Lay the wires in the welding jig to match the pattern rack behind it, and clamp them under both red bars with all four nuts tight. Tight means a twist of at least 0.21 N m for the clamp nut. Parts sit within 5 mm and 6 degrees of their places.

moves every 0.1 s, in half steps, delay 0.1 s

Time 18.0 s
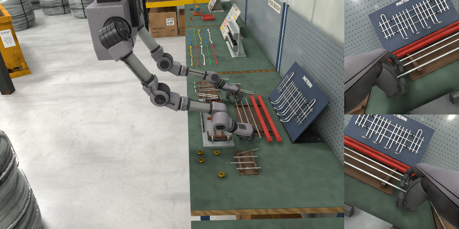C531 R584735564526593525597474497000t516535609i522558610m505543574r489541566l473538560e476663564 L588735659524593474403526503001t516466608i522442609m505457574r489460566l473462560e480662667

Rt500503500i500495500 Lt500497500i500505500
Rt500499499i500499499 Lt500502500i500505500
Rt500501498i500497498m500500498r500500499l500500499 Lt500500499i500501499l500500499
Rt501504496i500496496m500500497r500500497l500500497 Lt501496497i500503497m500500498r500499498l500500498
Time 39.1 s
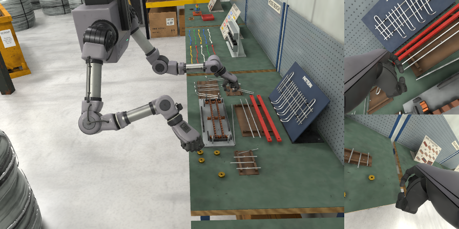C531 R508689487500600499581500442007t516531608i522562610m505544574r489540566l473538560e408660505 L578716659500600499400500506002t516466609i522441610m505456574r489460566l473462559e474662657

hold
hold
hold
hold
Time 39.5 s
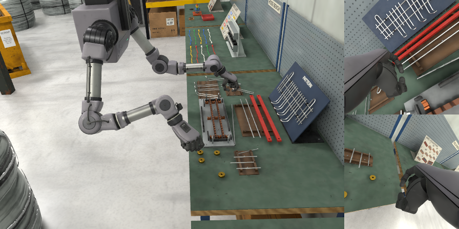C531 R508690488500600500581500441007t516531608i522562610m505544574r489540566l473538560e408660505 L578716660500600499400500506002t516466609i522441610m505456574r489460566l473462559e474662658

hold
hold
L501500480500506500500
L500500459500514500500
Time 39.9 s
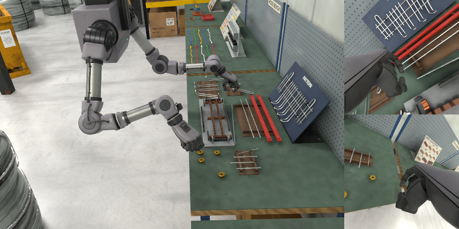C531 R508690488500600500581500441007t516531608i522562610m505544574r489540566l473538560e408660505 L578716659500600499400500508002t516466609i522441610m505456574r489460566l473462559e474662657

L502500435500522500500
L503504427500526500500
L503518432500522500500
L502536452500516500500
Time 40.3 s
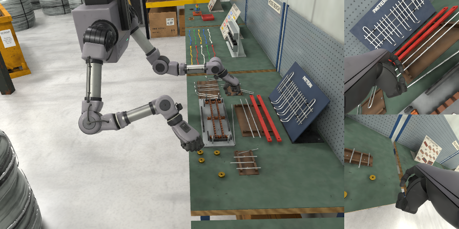C531 R508690488500600499581500441007t516531608i522562610m505544574r489540566l473538560e408660505 L579717645500600500403500524002t516466609i522441610m505456574r489460566l473462559e476660651

L499546476
L500544492
L500526500
L499510501
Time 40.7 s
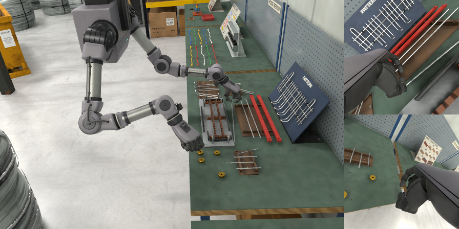C531 R508690488500600499581500441007t516531608i522562610m505544574r489540566l473538560e408660505 L579726642500600500404500527002t516466609i522441610m505456574r489460566l473462559e478659650

hold
hold
L499516501
L499534501
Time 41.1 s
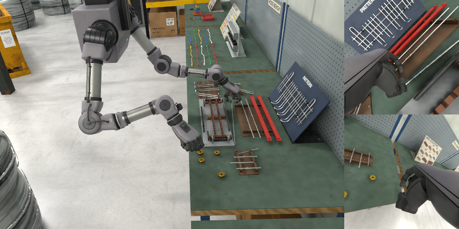C531 R508690488500600500581500441007t516531608i522562610m505544574r489540566l473538560e408660505 L579727642500600500404500527002t516466609i522441610m505456574r489460566l473462559e478659650

L496544501
L497544500
L499534501
L501522501
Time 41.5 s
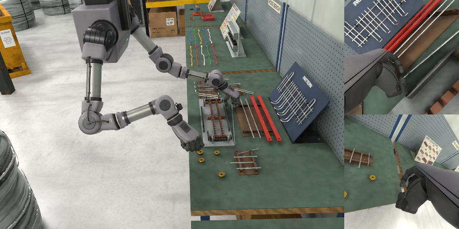C531 R508690488500600499581500441007t516531608i522562610m505544574r489540566l473538560e408660505 L578736642500600500404500527002t516466609i522441610m505456574r489460566l473462559e481656650

L501514501
L500512500
hold
hold
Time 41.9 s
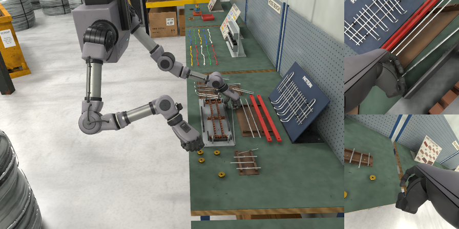C531 R508690488500600500581500441007t516531608i522562610m505544574r489540566l473538560e408660505 L579738642500600499404501527001t516466609i522443609m505456574r489460566l473462559e483655650

L496506501501502501500
hold
Li500498502
Lt500498500i500500502
L496504501t500495500i500503502
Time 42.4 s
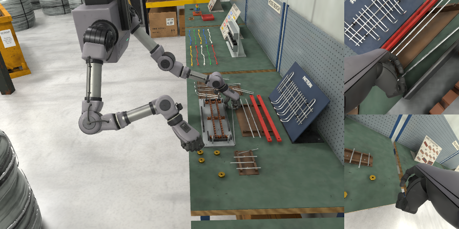C531 R508690488500600500581500441007t516531608i522562610m505544574r489540566l473538560e408660505 L579738642500600500404501528001t516465609i522443609m505456574r489460566l473462559e483655650

Li500504501
Lt500495500i500504501
L494504500t500499499i500501499
Lt501496497i500504497m500500498r500500498l500500499
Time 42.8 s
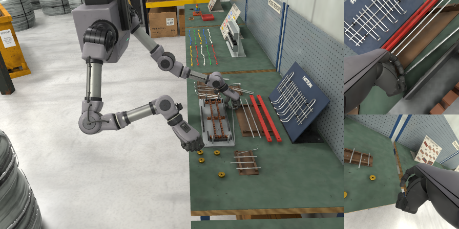C531 R508690488500600500581500441007t516531608i522562610m505544574r489540566l473538560e408660505 L579737642500600500404500528000t516463610i522444610m505456574r489460566l473462559e483655650

L496504501m500500497r500500497l500500497
Li500505498m500500497
L497502500500500500500t501495498m500500497r500500497
Lm500500497r500500497l500500498
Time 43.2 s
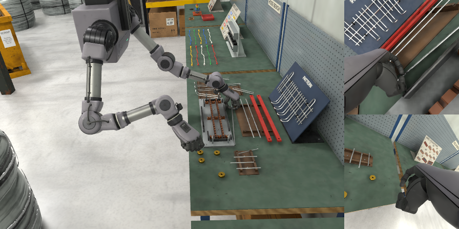C531 R508690488500600500581500441007t516531608i522562610m505544574r489540566l473538560e408660505 L578738642500600500404500527000t516463609i522445610m505456571r489460563l473462557e483655650

Lm500500497l500500498
L499502501m500500497r500500497l500500498
L497502506
L494502511m500500497r500499498l500499498
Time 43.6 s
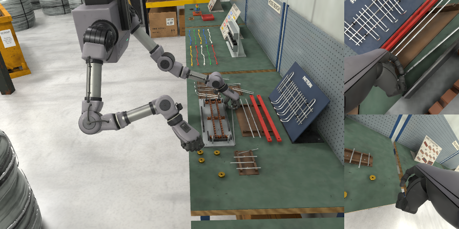C531 R508690488500600499581500441007t516531608i522562610m505544574r489540566l473538560e408660505 L578738642500600500404500527000t516463609i522444610m505456567r489460559l473462554e482656650

L494502514
L495500515
L497500514t500496498m500499499r500499499l500499499
L495500513
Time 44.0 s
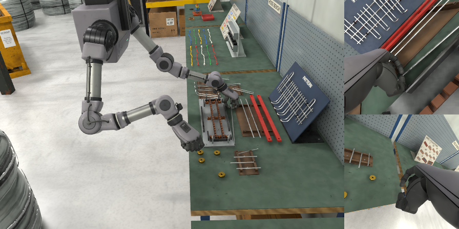C531 R508690488500600500581500441007t516531608i522562610m505544574r489540566l473538560e408660505 L577737645500600500404500527000t516463609i522444610m505456565r488459558l473461553e481657652

L495502507
Li500504497
Lt500499500i500502499
Lt500501500i500500499
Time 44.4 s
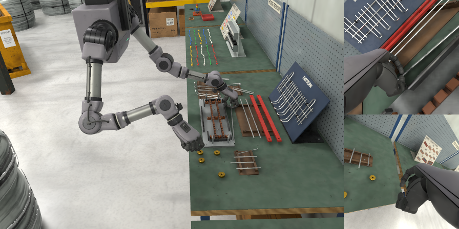C531 R508690488500600500581500441007t516531608i522562610m505544574r489540566l473538560e408660505 L577737646500600500404500527000t516462608i522444611m505455565r488458558l472461552e480657652

Li500499500
Lt500502500
Lt500503500i500499500
Lt500506501i500497500
Lt500507501
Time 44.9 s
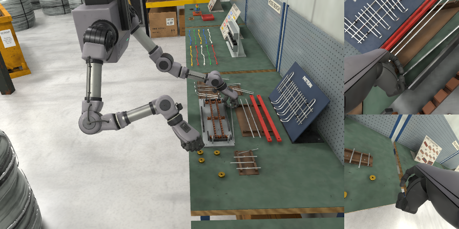C531 R508690488500600500581500441007t516531608i522562610m505544574r489540566l473538560e408660505 L577737646500600500404500528000t516462607i522442611m505455565r488458558l472461552e480657652

Lt500507501m500501500
Lt500507502i500499500
Lt500507502
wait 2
L493496501t500506502m500499500
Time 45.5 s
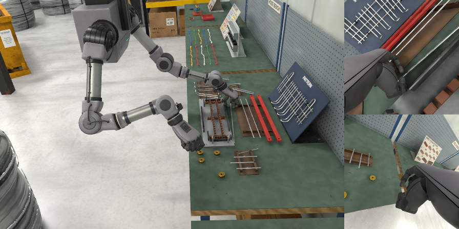C531 R508690488500600500581500441007t516531608i522562610m505544574r489540566l473538560e408660505 L578737646500600500404500528003t516466608i522440611m505456565r488458558l472461552e481657652

L493486501
L497470500t500502501
L504454499t500497499m500501504r500501504l500501503
L503438500t499495499i500500499m500500506r500501505l500501505
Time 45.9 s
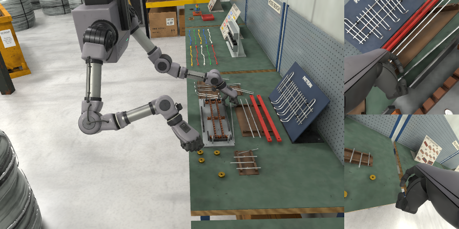C531 R508690488500600500581500441007t516531608i522562610m505544574r489540566l473538560e408660505 L577732646500600500404500528009t516471610i522440611m505455565r488458558l472461552e477660652

L500428500m500500506r500501506l500502505
L500428500m500500506r500501505l500501504
L500444500
L500468500l500500502
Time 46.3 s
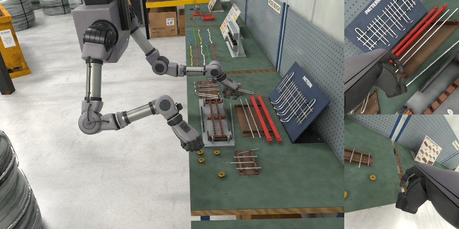C531 R508690488500600500581500441007t516531608i522562610m505544574r489540566l473538560e408660505 L577718646500600500404500527004t515467609i522440610m505456572r489460565l473463558e474662652

Li500501500r500500501
hold
hold
B500505497
B498517491
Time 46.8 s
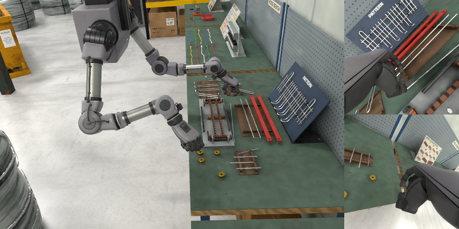C531 R508690488500600499581500441007t516531608i522562610m505544574r489540566l473538560e407660506 L577716646500600500404500528003t515466609i522441610m505456574r489460566l473463559e474662653

B497532483
B497542478
L501500504 B497542477
B497532483
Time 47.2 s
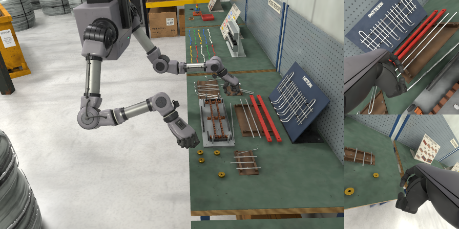C531 R502690498500600500578500437007t516531608i522562610m505544574r489540566l473538560e402660522 L579716652500600500405500532003t515466609i522441610m505456574r489460566l473463559e477662664

B498514492
hold
hold
hold
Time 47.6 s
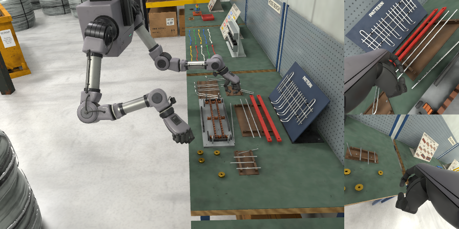C531 R499690501500600499576499436007t516531608i522562610m505544574r489540566l473538560e401660526 L580716653500600500406500535003t515466609i522441610m505456574r489460566l473463559e478662667

hold
hold
hold
hold
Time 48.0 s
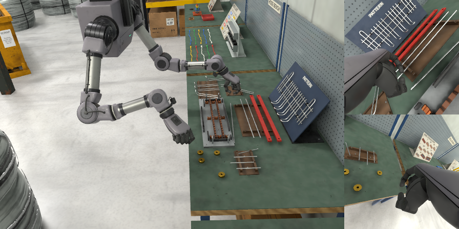C531 R499690501500600499576500436007t516531608i522562610m505544574r489540566l473538560e401660526 L580716653500600500406500535003t515466609i522441610m505456574r489460566l473463559e478662667

L499500514500488500500
L499500528500476500500
L495500545500464500500
L495504554500456500500
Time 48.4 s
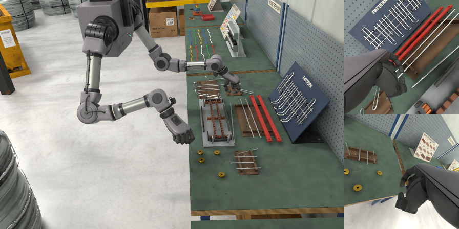C531 R499690501500600500576500436007t516531608i522562610m505544574r489540566l473538560e401660526 L580716658500600500403500523003t515466609i522441610m505456574r489460566l473463559e476663668

L498520545500462500500
L497538530500474500500
L499546514
L500542506503496500500
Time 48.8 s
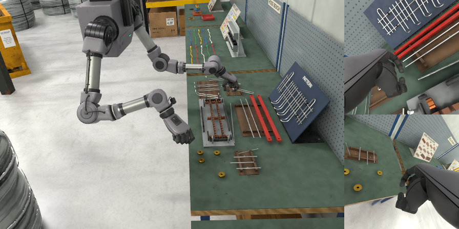C531 R499690501500600500576500436007t516531608i522562610m505544574r489540566l473538560e401660526 L579721666500600499400500499003t515466609i522441610m505456574r489460566l473463559e475664670

L501524501
hold
hold
hold
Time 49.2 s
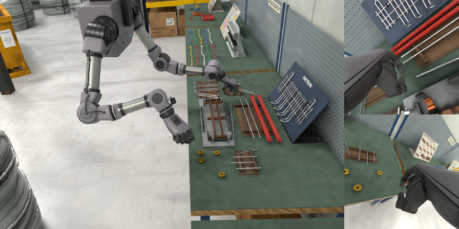C531 R499690501500600500576500436007t516531608i522562610m505544574r489540566l473538560e401660526 L579726666500600500400500498003t515466609i522441610m505456574r489460566l473463559e475663670

L501514483
L500530467
L500540459
L500542462
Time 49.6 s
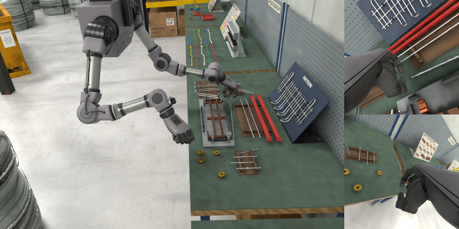C531 R499690501500600499576500436007t516531608i522562610m505544574r489540566l473538560e401660526 L579731661500600500400500499003t515466609i522441610m505456574r489460566l473463559e477662666

L501536477
L500526492
L500520500
L499516501
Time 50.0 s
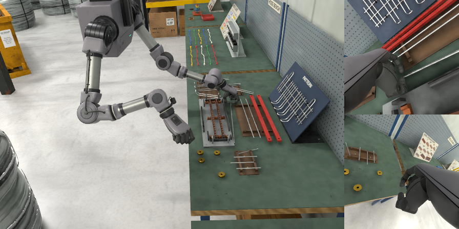C531 R499690501500600500576500436007t516531608i522562610m505544574r489540566l473538560e401660526 L579737658500600500400500499003t515466609i522441610m505456574r489460566l473463559e480660665

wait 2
Lt500501500
hold
Lt500499500i500502500
Lt500496500i499505500
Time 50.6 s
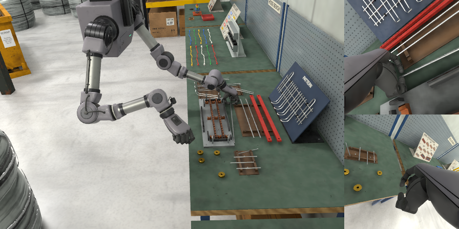C531 R499690501500600500576500436007t516531608i522562610m505544574r489540566l473538560e401660526 L579738658500600500400500499002t515465608i522441610m505456574r489460566l473463559e481659665

hold
Lt500496500i499505500
Lt500497500i499505500
Lt500501500i500501500
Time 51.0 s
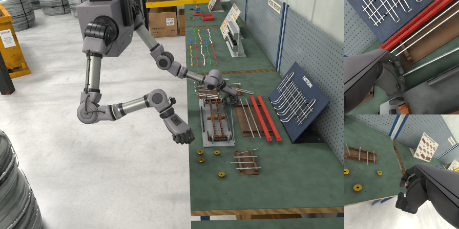C531 R499690501500600500576500436007t516531608i522562610m505544574r489540566l473538560e401660526 L579738658500600500400500498000t515462609i521446610m505456574r489460566l473463559e480659665

Lt501498498i500502498m500500499r500500498l500500499
Lt501497497i500503497m500500497r500500497l500500497
Lt501495498i500504498
Lm500500497r500500497
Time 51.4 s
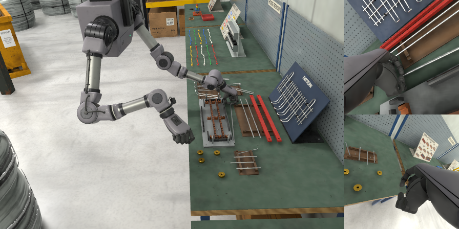C531 R499690501500600500576500436007t516531608i522562610m505544574r489540566l473538560e401660526 L579738658500600500400500498000t516462608i521447609m505456571r489460563l473463557e480659665

Lm500500497r500500497l500500498
Lm500500497l500500498
Lm500500497r500500497l500500498
Lm500500497l500499498
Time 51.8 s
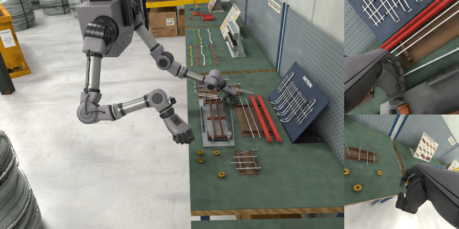C531 R499690501500600500576500436007t516531608i522562610m505544574r489540566l473538560e401660526 L579738658500600500400500498000t516462608i521447610m505456568r489460560l473463555e480659665

L500496500
L500490500503500500500m500499497r500499499l500499498
L501486499504500499500
L501484499504500499500
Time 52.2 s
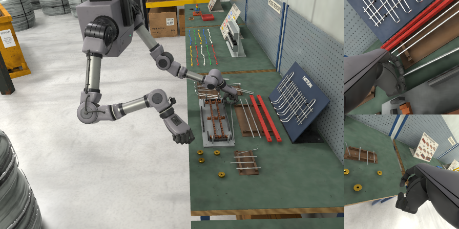C531 R499690501500600500576500436007t516531608i522562610m505544574r489540566l473538560e401660526 L579736658500600502400500498000t516462608i521447610m505455564r488459558l473461553e479660665

L500484500r500499499l500499499
L500486500503500500500
L500492500503500500500
hold
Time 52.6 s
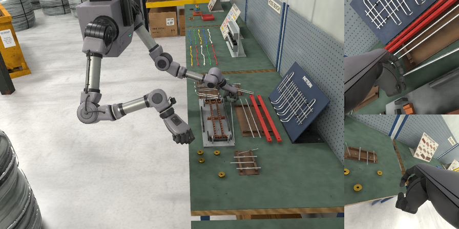C531 R499690501500600500576500436007t516531608i522562610m505544574r489540566l473538560e401660526 L579734658500600504400500498000t516462608i521447610m505455564r488458557l472461552e478660664

hold
R518506508501496499500 L500490497503500500500
R539514518503492497500 L500478497507500499500
R563522529506488495500 L502468496509500497500
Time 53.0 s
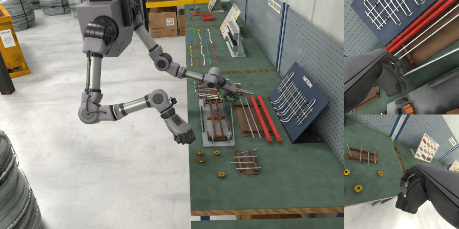C531 R503691503501600501578500438007t516531608i522562610m505544574r489540566l473538560e405663530 L579732658501600507400501498000t516462608i521447610m505455564r488458557l472460552e477661663

R578528537506484495500 L500464497510500499500
R592534546506482492500 L500464494510500499500
R598536556507480490500 L500464494510500499500
R595536564509480492500 L502466496510502499500
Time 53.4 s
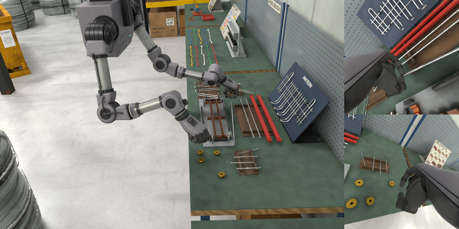C531 R522698513506600507586499449007t516531608i522562610m505544574r489540566l473538560e422670545 L579724657502599514400502498000t516462608i521447610m505455564r488458557l472460552e475661661

R594536571509480492500 L505468493510502499500
R590536577509480492500 L512470492510504499500
R585534580507480493500 L516472491507506499500
R580534584509482495500 L519474491507506499500
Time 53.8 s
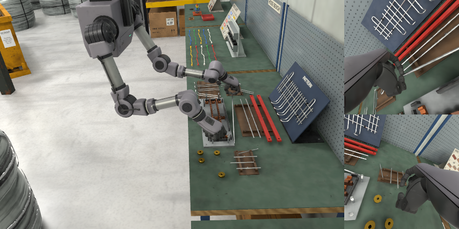C531 R541706529509599514592497462007t516531608i522562610m505544574r489540566l473538560e439670558 L581717656503598520400503501000t516462608i521447610m505455564r488458557l472460552e476660658

R580534589510482493500 L523474490507506499500
R573532591509482495500 L526476490506508500500
R571532595509482495500 L526478487504508499500
R568530600509482495500 L527480488506508497500
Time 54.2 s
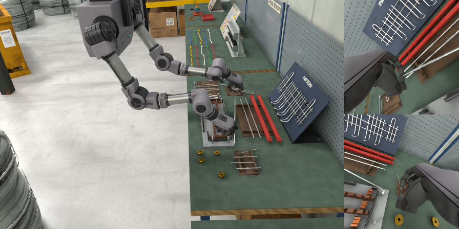C531 R558713549509597522597496475007t516531608i522562610m505544574r489540566l473538560e453666569 L586712654505597524400503506000t516462608i521447610m505455564r488458557l472460552e481657657

R563528597509484495500 L529482487506510497500
R556528590507486496500 L527482485504510499500
R548528575507488496500 L526480487504508499500
R531536548 L525482488504508499500
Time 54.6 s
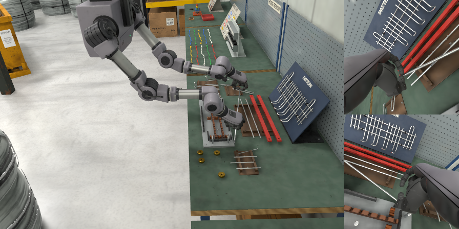C531 R570719569509595529599495485007t516531608i522562610m505544574r489540566l473538560e464659576 L592708651508596528401504513000t516462608i521447610m505455564r488458557l472460552e486652655

R513540520501498499500 L520486489504508499500
R500528503 L512492495
L503498497
hold
